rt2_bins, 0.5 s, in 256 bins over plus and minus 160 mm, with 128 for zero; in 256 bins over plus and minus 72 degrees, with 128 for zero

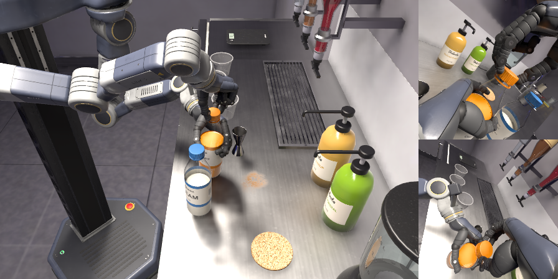R 485 224 235, 1 -1 -100, -14 99 -1, 27, tips 14 25 124, 25 67 125, 7 67 125, -10 43 56, -22 42 51. L 494 197 138, 55 -79 -26, -82 -57 -1, 43, tips 16 -25 123, 21 -94 127, 4 -72 124, -13 -82 122, -28 -86 110. Camera 962 -244 749, -54 51 -67, 69 72 0

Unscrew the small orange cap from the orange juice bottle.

0 128 128 128 128 129 162 225 129 129 128 128 128 128 128 128 128 128 128 128 128 128 128 128 128 128 128 128 128 181 128 128 128 128 128 128 128 128 128 128 128 128 128 127 128
